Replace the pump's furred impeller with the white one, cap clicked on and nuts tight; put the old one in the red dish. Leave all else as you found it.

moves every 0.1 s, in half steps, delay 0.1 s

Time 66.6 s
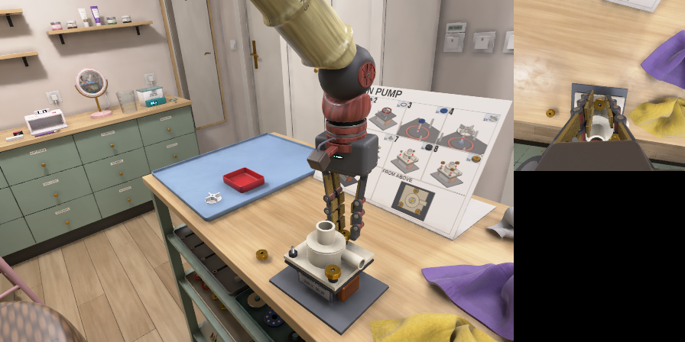C525 R529593377500600500579500438023e462455334

R500496497500522500500
R503498492500580500500
R504498491502614501500
R505498489502618501500
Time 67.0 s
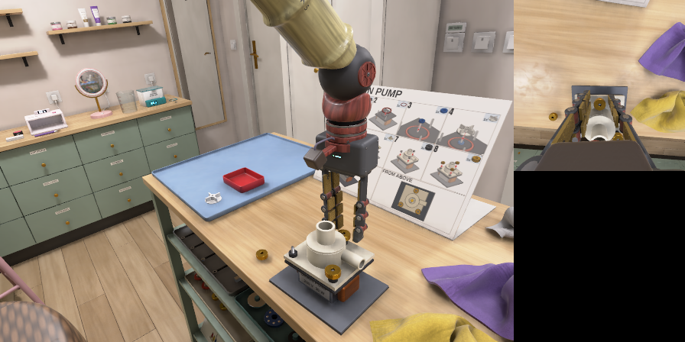C525 R529593377500600500569500428037e462455334

R502496490502604501500
R500496490500586500486
R497496493500564500500
R498498496500538500500
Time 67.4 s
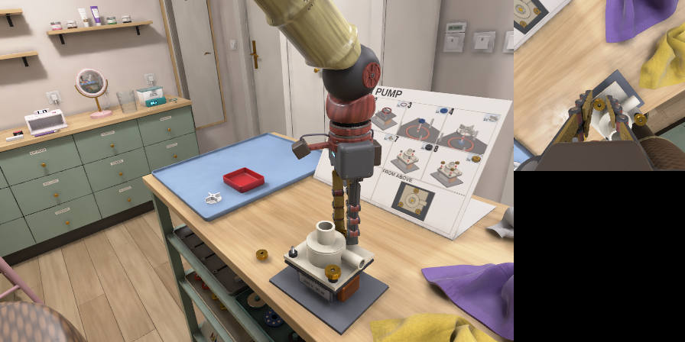C525 R530593375500600500497500400025e462455333

R498498499500478500500
R498496503500420500500
R495496507498386499493
R494496508498380499504
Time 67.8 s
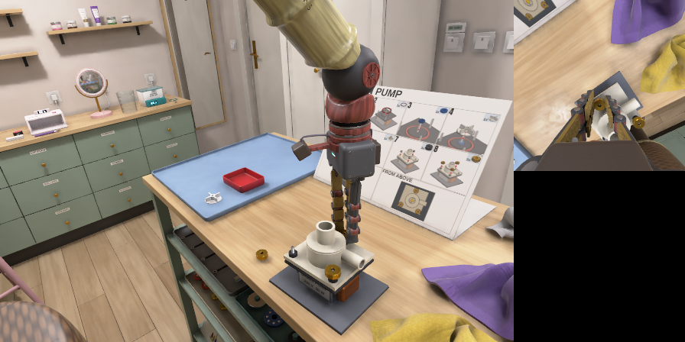C525 R530593376500600500522500402022e462455333

R494498505500396500500
R493498503500414500515
R494498501500436500510
R496498499500454500500
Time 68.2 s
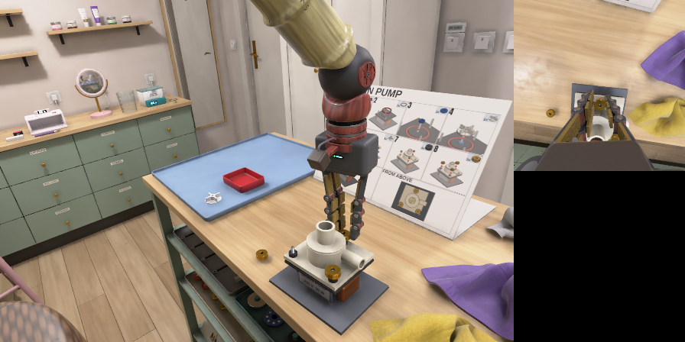C525 R529593378500600500579500439022e462455334

R496498499500476500500
R498498499500490500500
Re514492512
hold
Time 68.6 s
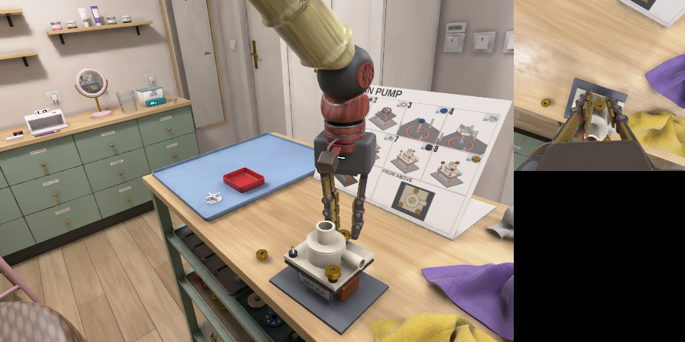C525 R529594378500600500588500452031e462455334

hold
hold
hold
R502496494500548500500
R506496492500594500500
